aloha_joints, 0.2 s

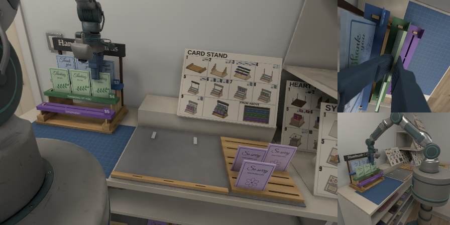R joints 10 43 86 0 51 -78, 647 -104 220, -1 0 -100, -93 37 1, 3. Torso joints 359. Base. Camera -216 -193 478, 86 -25 -45, -24 -97 8
[0.166, 0.751, 1.497, -0.002, 0.897, -1.360, 0.04, 0.359, 0.000, 0.000, 0.000]

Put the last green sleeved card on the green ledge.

[0.166, 0.753, 1.501, -0.002, 0.889, -1.360, 0.00, 0.359, 0.000, 0.000, 0.000]
